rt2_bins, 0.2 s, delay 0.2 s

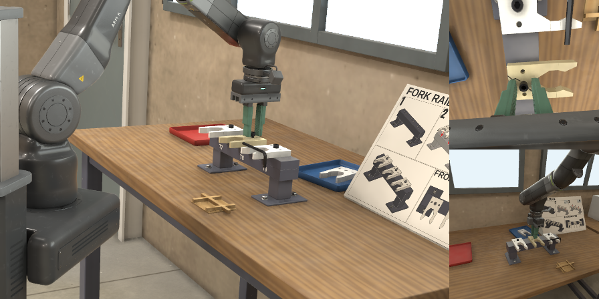R 491 -318 130, 0 1 -100, -74 67 0, 21. Base. Camera -1190 -716 529, 93 26 -25, 28 -96 6

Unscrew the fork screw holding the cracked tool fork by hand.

0 127 128 128 126 128 49 207 128 128 128
